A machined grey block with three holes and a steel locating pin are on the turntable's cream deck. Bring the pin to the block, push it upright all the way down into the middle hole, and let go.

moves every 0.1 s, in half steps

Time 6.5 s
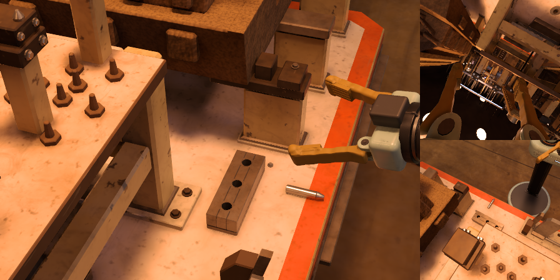C543 R529638402421529554452526416100e613592391

R500500500500500500496
R502506513497504494500
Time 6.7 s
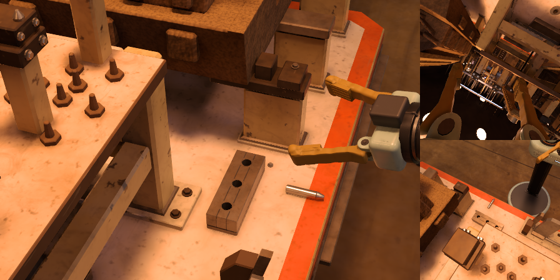C543 R529638402421529554452526416100e613592391

R503514532494508486489
R506526554488512478500
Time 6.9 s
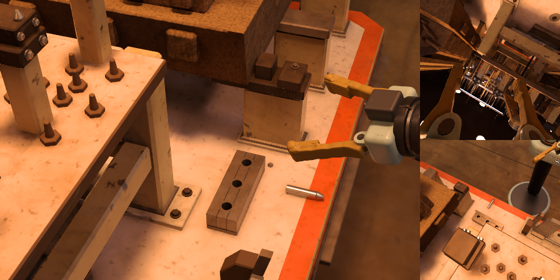C543 R529639405424534556451527417099e613592391

R508536569481516470481
R511550580477514466500
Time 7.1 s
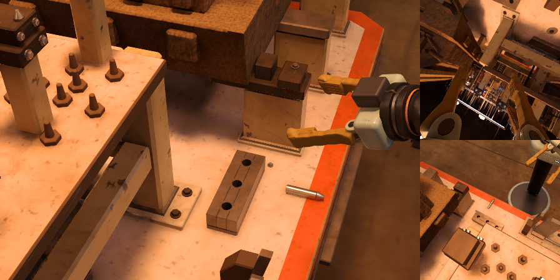C543 R530644414434548557449526418080e613592392

R513564584471510466490
R511576583468502473500
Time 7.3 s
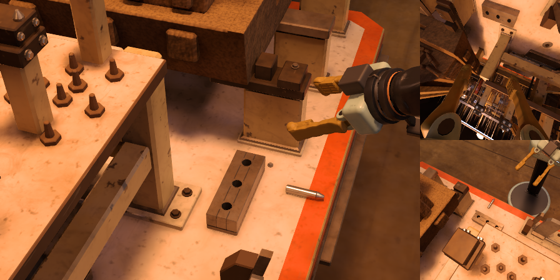C543 R531652423441562553450523417071e612592392

R511584577469494480491
R514592572472488486500
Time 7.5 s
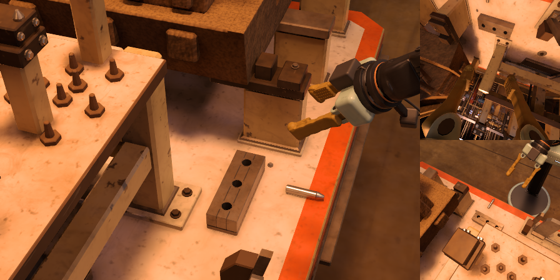C543 R532661431444571543454517413062e609593394

R517598564475486491490
R520604558476488494500
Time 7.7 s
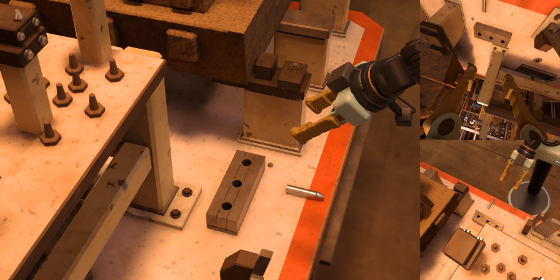C543 R533669436444574536458512410053e603594398

R521610554478488494490
R524614551483490492500
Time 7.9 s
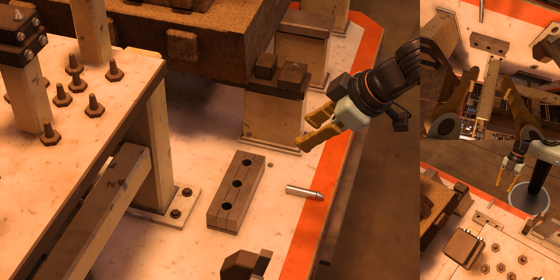C543 R536680442444578527462505408043e597597406

R527616551485492492495
R528618547490494491500
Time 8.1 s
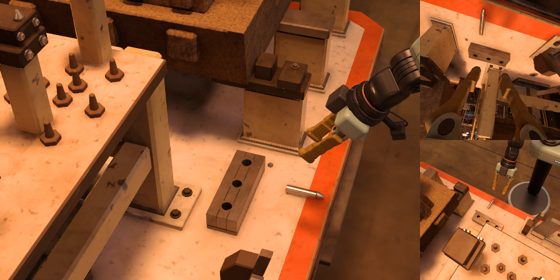C543 R538693447445581521465501406038e592603415

R531620544494496489500
R529610537495498488500
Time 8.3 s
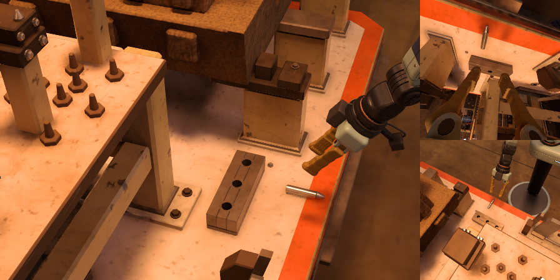C543 R542708453449584517467499406038e588611423

R526596531497500489500
R521574524500500492500
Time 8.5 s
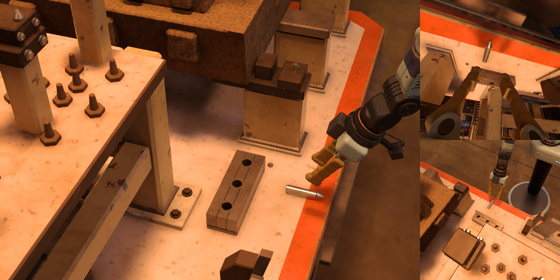C543 R544718456452586515468498405038e586619429

R515556519501500493500
R511534512
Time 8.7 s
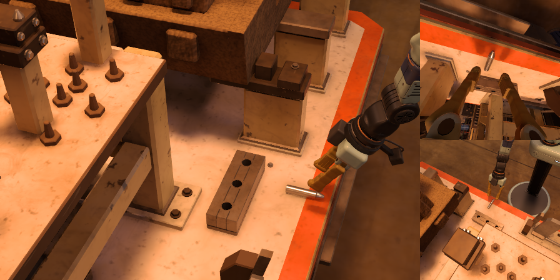C543 R546723458453587515468499405038e585624432

hold
R501502501
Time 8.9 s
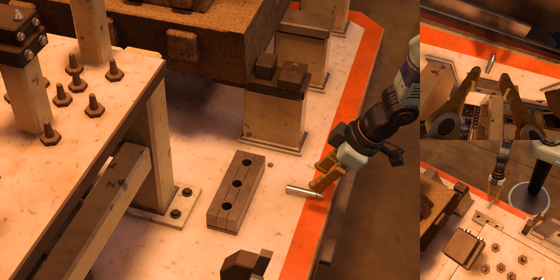C543 R546724458454587516468500405038e585625433

hold
hold
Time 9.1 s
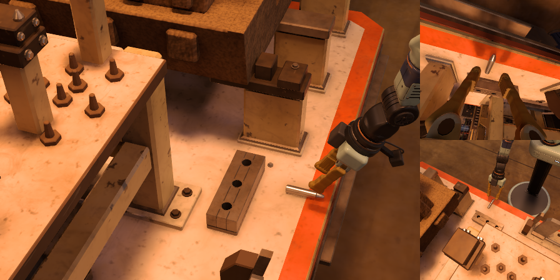C543 R546724458454587516467500405038e585625433

R496518502500504497500
R490536502500506497500
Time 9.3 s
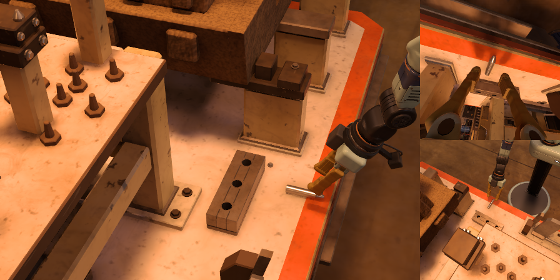C543 R545726458455588516466500406038e585626433

R487544502500506500500
R490542505
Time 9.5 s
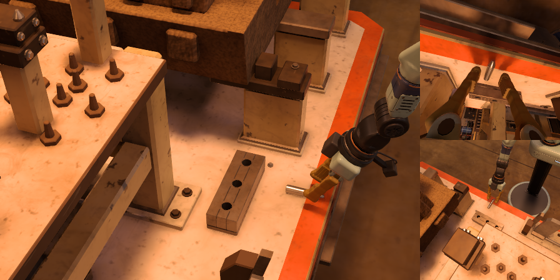C543 R544731458455588517464500407038e583631433

R493532505
R494524503
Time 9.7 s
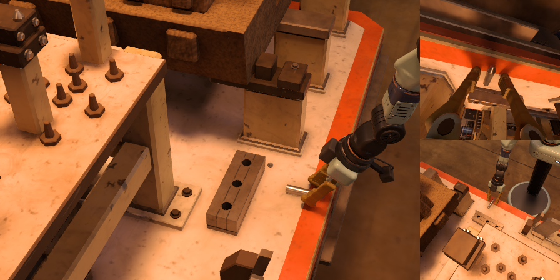C543 R543734459455588517464500407038e582635434

R496514502
R497508500
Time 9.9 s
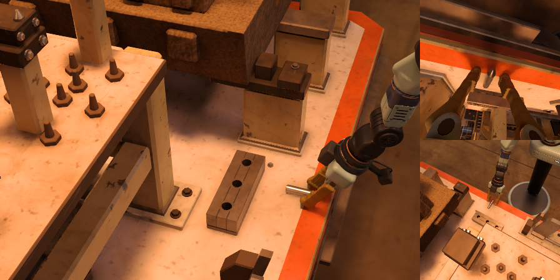C543 R543735459455588517464500407038e581636434

R499504501
hold
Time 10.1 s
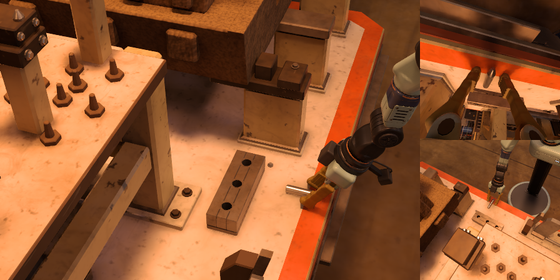C543 R543735459455587517464500407038e581637434

hold
R499504501500500500490
R499504501500500500490
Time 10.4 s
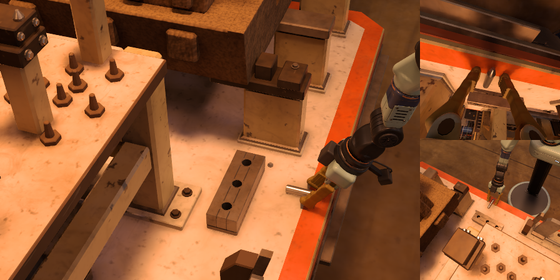C543 R543735459455587517464500407038e581637434

R499504501500500500490
hold
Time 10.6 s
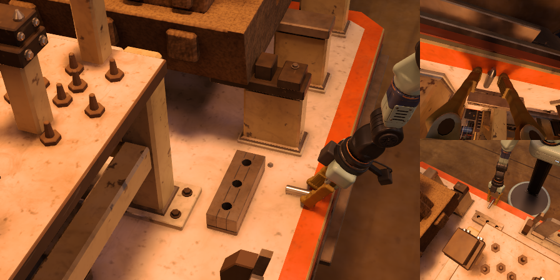C543 R543736459455587517464500407029e581637434

R497504500500500500472
hold
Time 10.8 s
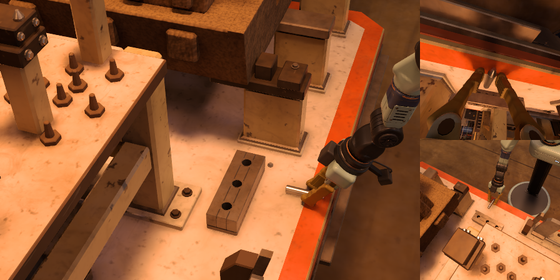C543 R543736459455587517464500407016e581637434

R499502501
hold
R500500500
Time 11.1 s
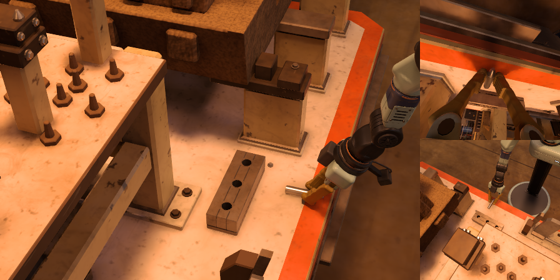C543 R543736459455587518464500407015e581637434

R500492500
R500478500
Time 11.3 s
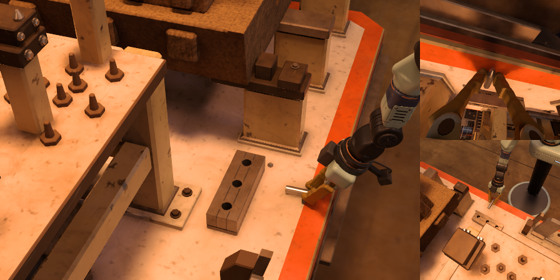C543 R543736459455587517464500407015e581636434

R500464500
R500456500
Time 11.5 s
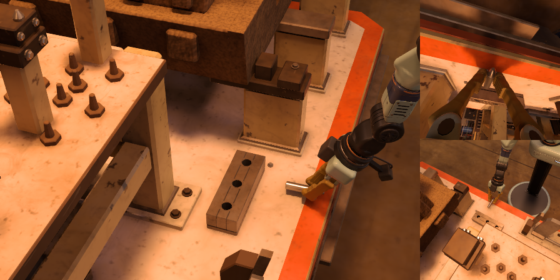C543 R543733459455587518464500407015e582633434

R500458500
R500466500
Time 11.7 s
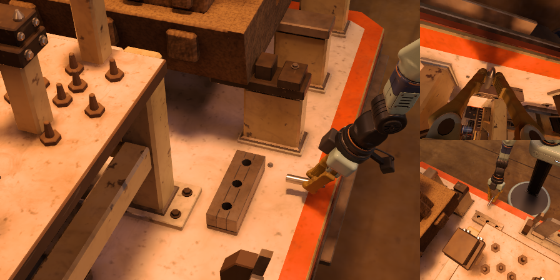C543 R543727459455587518464500407015e583629432

R500482500
R500494500
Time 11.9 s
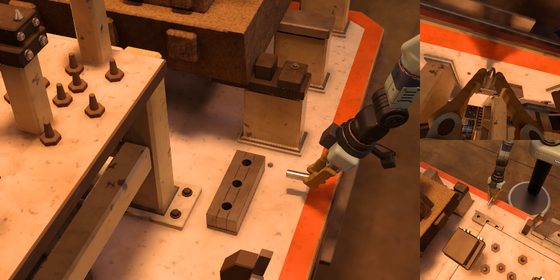C543 R543725459455587518464500407015e583627432

hold
hold
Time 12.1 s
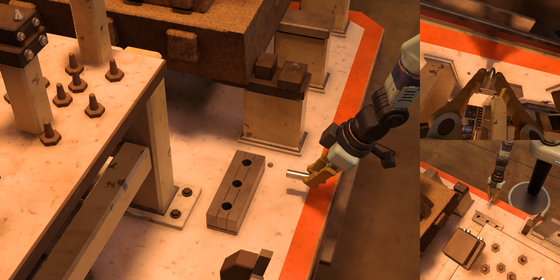C543 R543725459455587517464500407015e583627432

R496496499494510503500
R493492496488522508500
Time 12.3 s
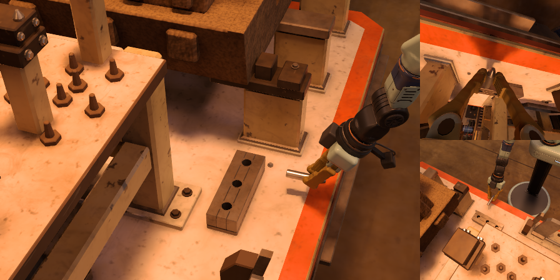C543 R543724459455587517462498408015e583627432

R488490495481536512500
R484488494475544515500
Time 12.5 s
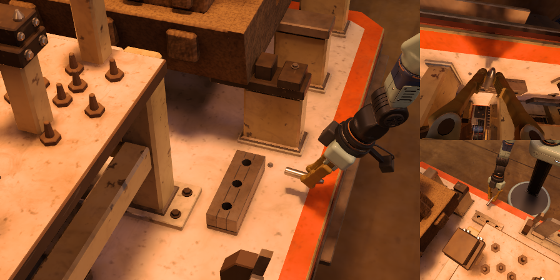C543 R541724458453587517451491413015e583626431

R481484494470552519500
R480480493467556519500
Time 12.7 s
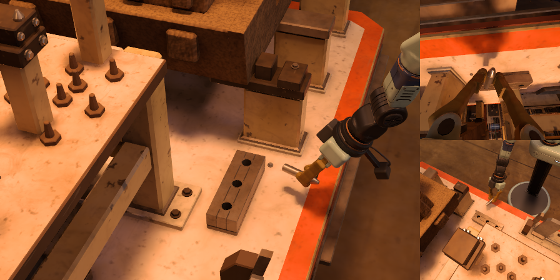C543 R539722458451585517437478426015e583626431

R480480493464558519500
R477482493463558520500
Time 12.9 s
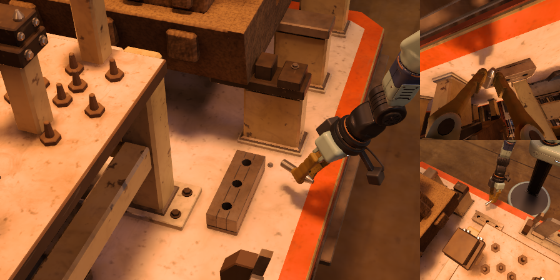C543 R537720457449584517425466444015e582624430

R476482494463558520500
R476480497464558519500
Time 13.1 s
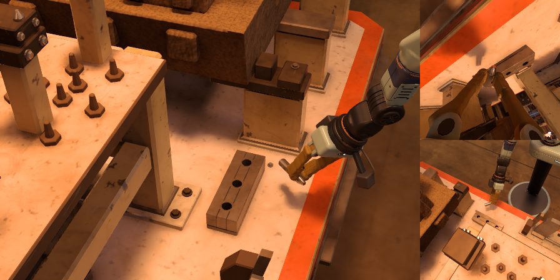C543 R535718456446583517418453466000e582624429

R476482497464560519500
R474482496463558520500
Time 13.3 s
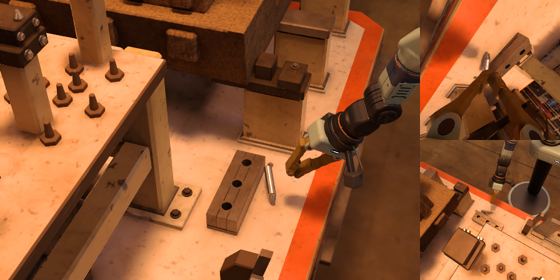C543 R532716456444581518417445491000e581623428

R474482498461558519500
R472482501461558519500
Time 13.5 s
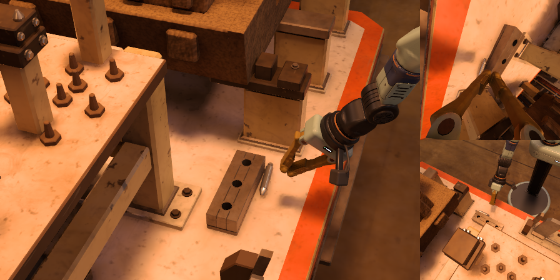C543 R529714456443580519422440516000e581622427

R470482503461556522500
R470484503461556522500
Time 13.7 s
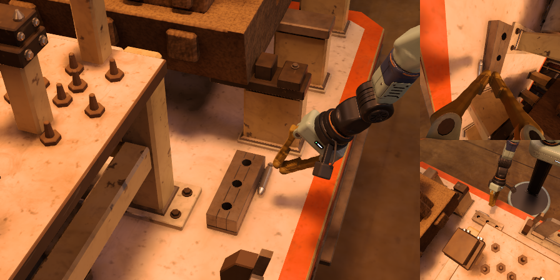C543 R527713456441579519429439534000e580622426

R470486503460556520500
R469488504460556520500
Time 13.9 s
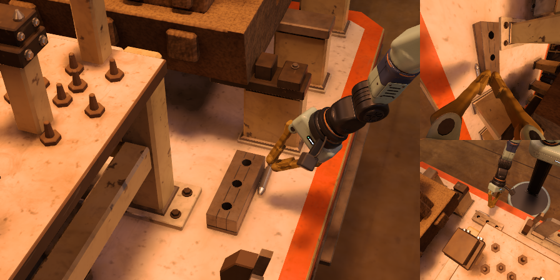C543 R524711456439577520443440556000e579623425

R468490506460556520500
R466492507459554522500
